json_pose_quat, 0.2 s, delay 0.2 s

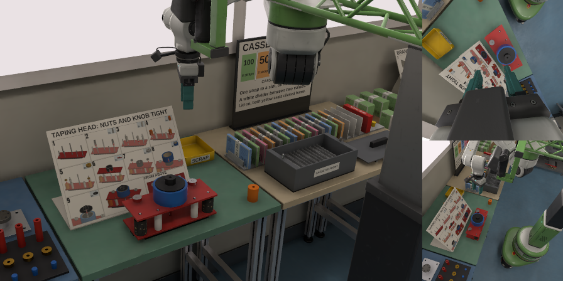R 588 155 370, 0 0 -100, -92 40 0, 50. Base. Camera -572 830 931, 74 -49 -46, -54 -84 4
{"arm": {"position": [0.588, 0.155, 0.370], "rotation": [0.002, -0.547, 0.837, -0.001], "gripper": 0.050}, "base": [0.000, 0.000, 0.000]}

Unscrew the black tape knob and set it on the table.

{"arm": {"position": [0.564, 0.187, 0.310], "rotation": [0.001, -0.203, 0.979, 0.002]}}
